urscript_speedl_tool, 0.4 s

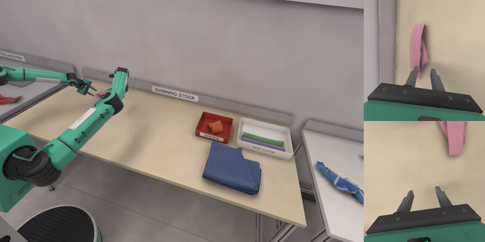R -393 766 1192, -19 98 6, 29 0 96, 58. L -632 802 1308, 37 77 52, -32 63 -71, 33. Base. Camera 901, 4 62 78, 100 -7 0

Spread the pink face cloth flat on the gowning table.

speedl(in_tool([0.000, 0.000, 0.000, 0.00, 0.00, 0.00]), a=5) # right
rq_move(120) # right
speedl(in_tool([-0.092, -0.005, 0.037, 0.70, -0.02, 0.25]), a=5) # left
rq_move(194) # left
set_base([0.000, 0.000, 0.000])
